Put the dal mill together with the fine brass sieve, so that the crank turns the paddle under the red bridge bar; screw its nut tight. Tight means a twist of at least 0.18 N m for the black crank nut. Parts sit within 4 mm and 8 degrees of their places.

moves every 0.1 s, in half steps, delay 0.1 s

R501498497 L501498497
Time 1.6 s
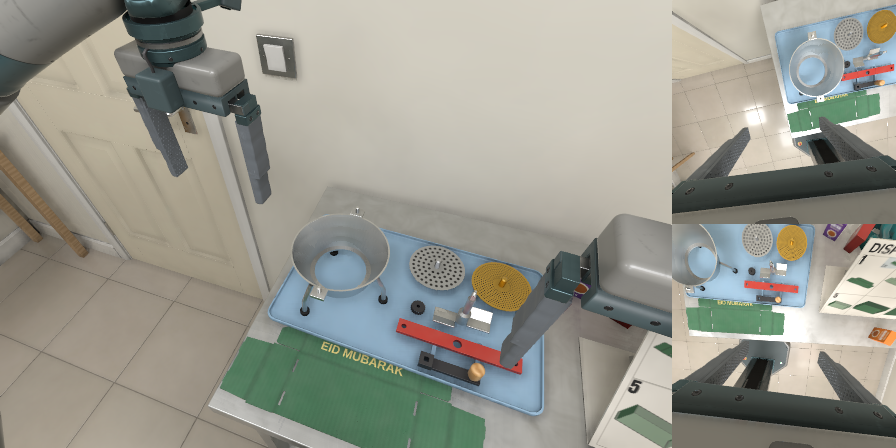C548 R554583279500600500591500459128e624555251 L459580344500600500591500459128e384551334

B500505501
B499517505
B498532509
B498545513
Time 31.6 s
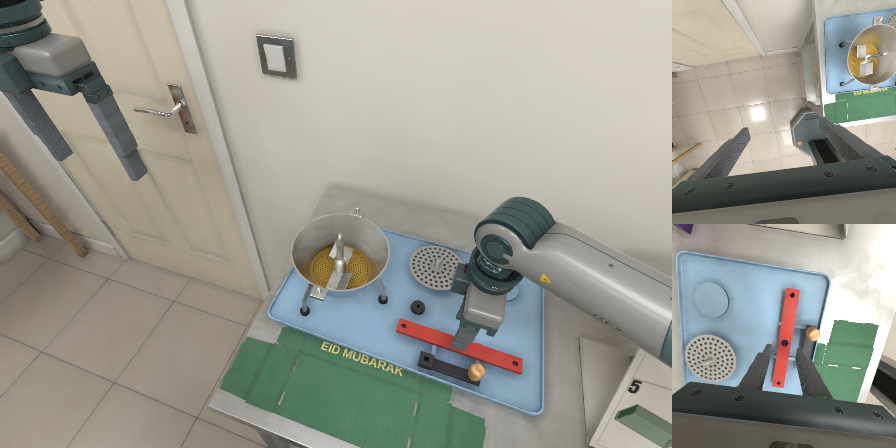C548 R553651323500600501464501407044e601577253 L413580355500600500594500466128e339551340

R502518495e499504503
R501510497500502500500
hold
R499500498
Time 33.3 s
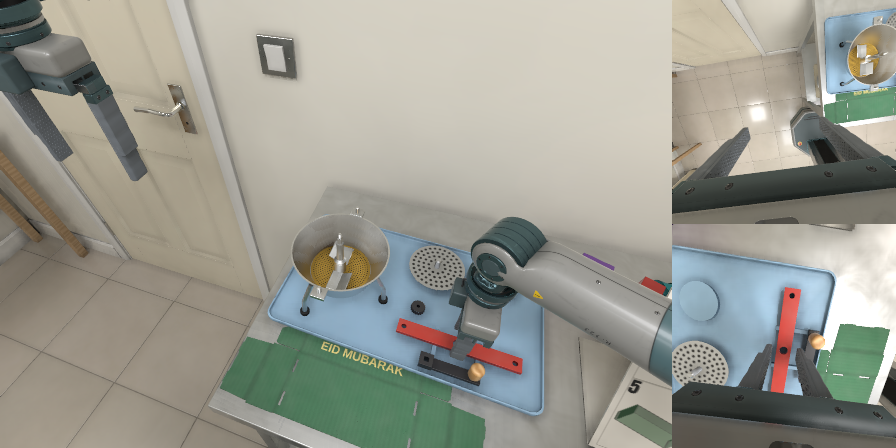C548 R553659322500600500464500407044e601581253 L413580355500600500594500466128e339552340

R499524498500500500500
R499514498
hold
hold
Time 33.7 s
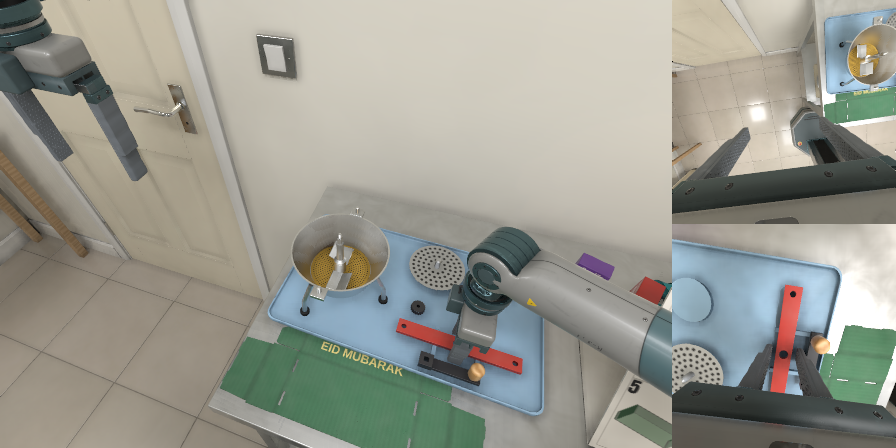C548 R553663322500600500464500407044e601583253 L413580355500600500594500466128e339552340

hold
R499500498500500500460
R499498498500500500460
R499498498500500500462
hold
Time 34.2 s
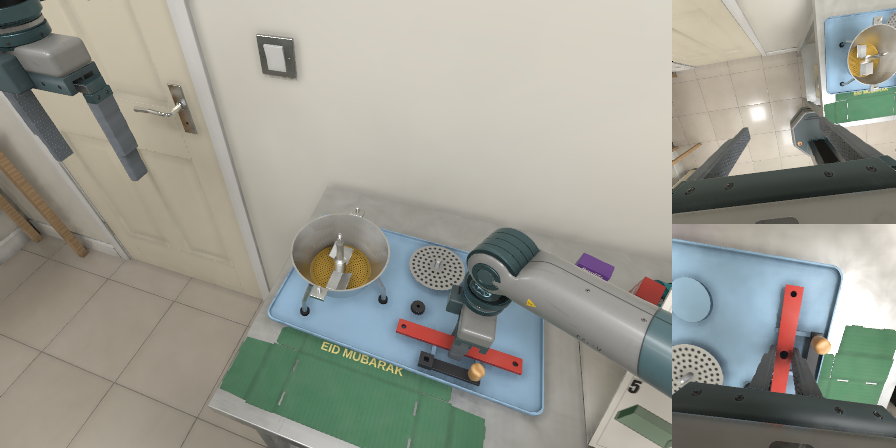C548 R553664322500600500464500407027e601583253 L413580355500600500594500466128e339552340

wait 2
R499478498
R497454499
R496422501
R494398502e494450508
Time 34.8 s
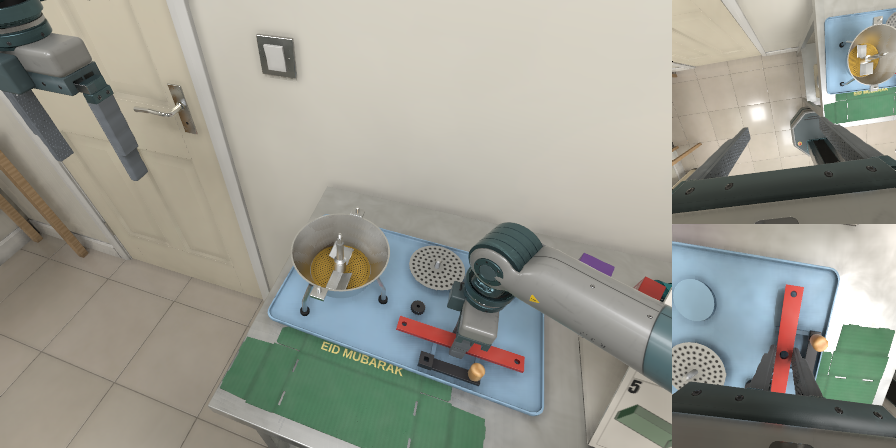C548 R553660323500600500464500407027e601582253 L413580355500600500594500466128e339552340

R487380505500502500500e491438511
R480370509500508500500
R473374514500526500500
R468384517498544501500
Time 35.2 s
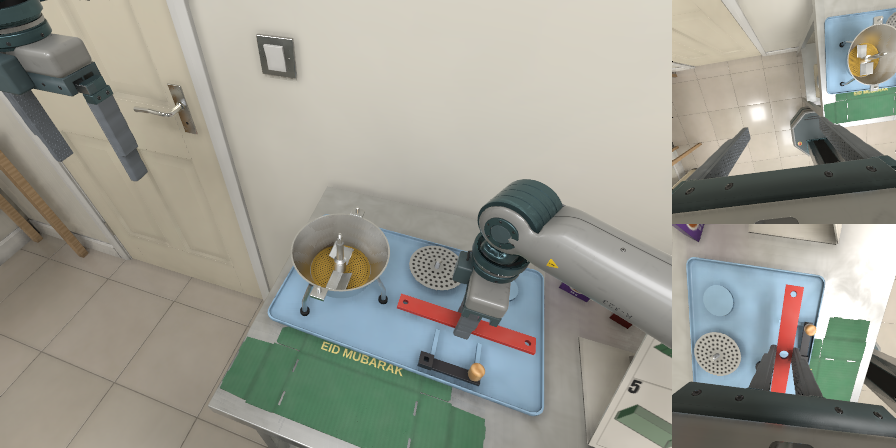C548 R551641324500600500461500408027e601573254 L413580355500600500594500466128e339552340

R463400521498556501500
R456412526500562500500
R447424531500564500500
R438434536500566500500e456448557
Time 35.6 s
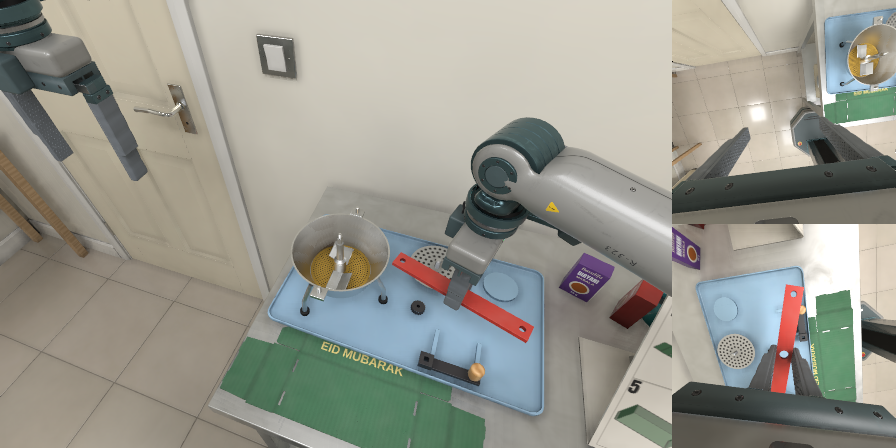C548 R545624328500600500435500424027e597564259 L413580355500600500594500466128e339552340

R432446542500566500500
R427458546502566499500
R423472548502566499500
R421480548502566499500
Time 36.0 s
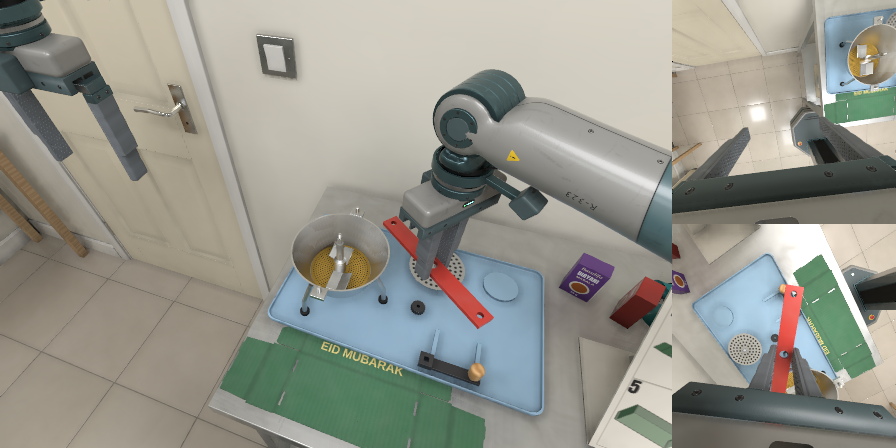C548 R533616335500600499411500454027e589556269 L413580355500600500594500466128e339551340

R420488549500566500500
R420494549500566500500
R420498549502566499500
R420498549502564499500
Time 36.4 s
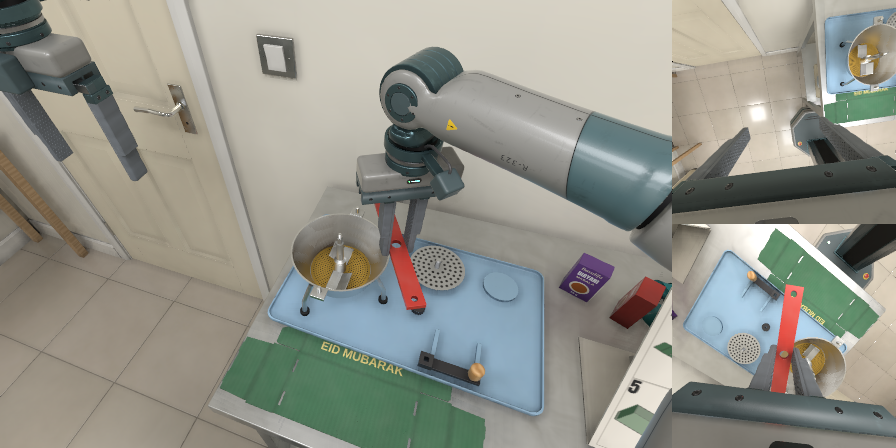C548 R520614343500600499400500490027e579552280 L413580355500600500594500466128e339551340

R418500550503564501500
R420502549503560501500
R426508544503546501500
R435512539502530499500e438500547
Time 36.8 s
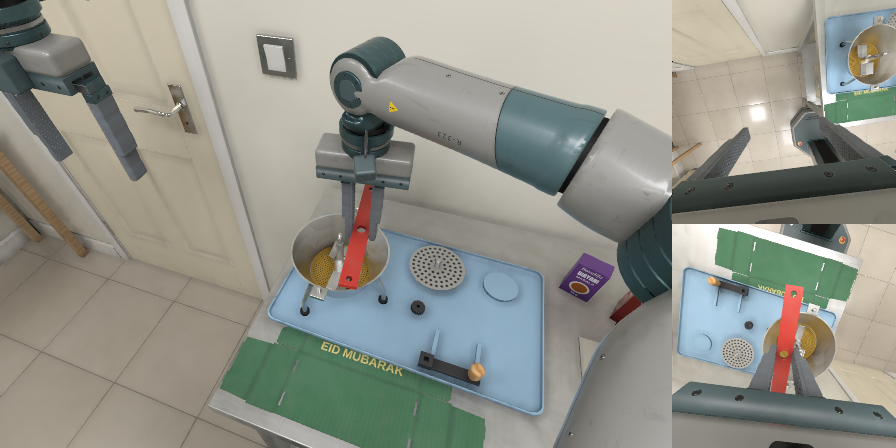C548 R507615352500600499403500526027e567550290 L413580355500600500594500466128e339551340

R456520526e455504535
R475524515
R492522503501502502500
R499516498
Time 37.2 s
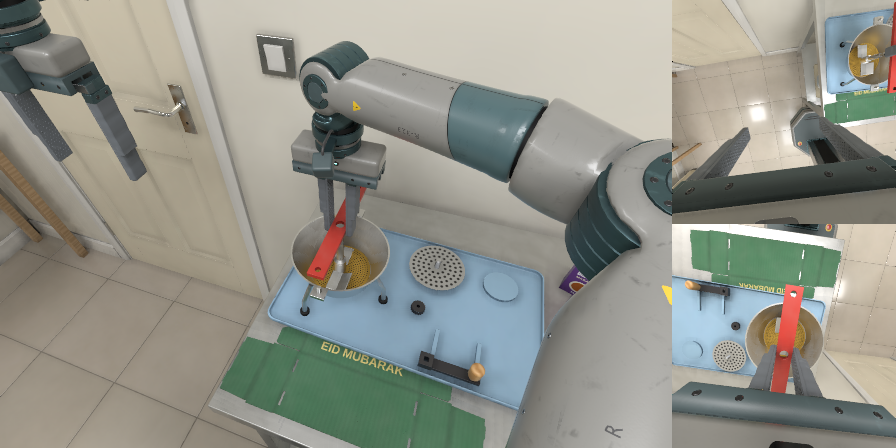C548 R499618357501600500406501535027e559550296 L412580356500600500594500466128e339551340

R501508497
R501504497
hold
hold
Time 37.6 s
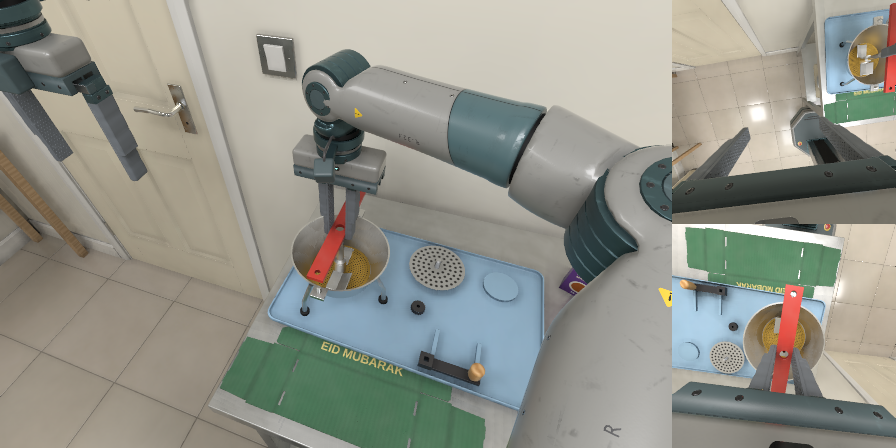C548 R499620357500600500406500535027e560551296 L413580355500600500594500466128e339551340

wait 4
R503498497
hold
hold
hold
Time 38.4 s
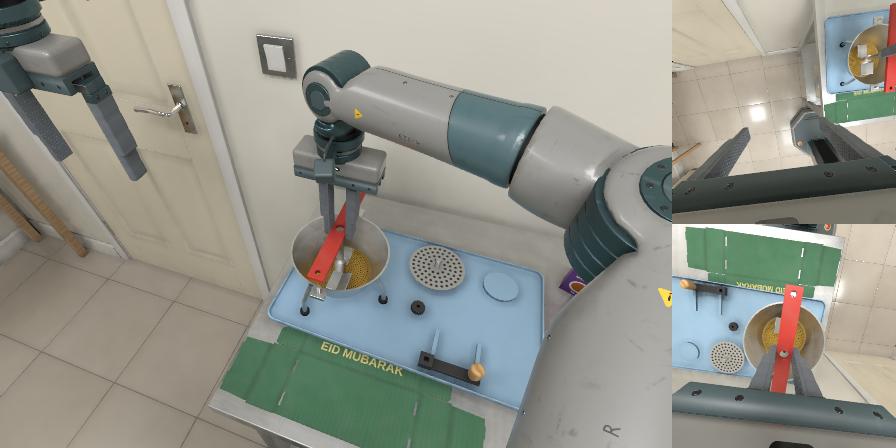C548 R499620357500600500406500535027e560551296 L412580355500600500594500466128e339551340

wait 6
R502502499
R500506500
R500512500
R501512497
R501512497
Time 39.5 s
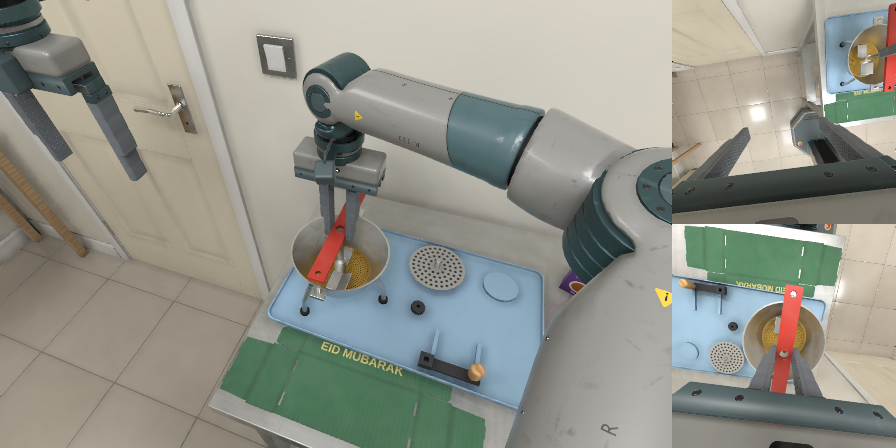C548 R499621357500600500406500535027e560552296 L412580355500600500594500466128e339551340

R501512497502500499500
R501512497
R501512497
R501512497
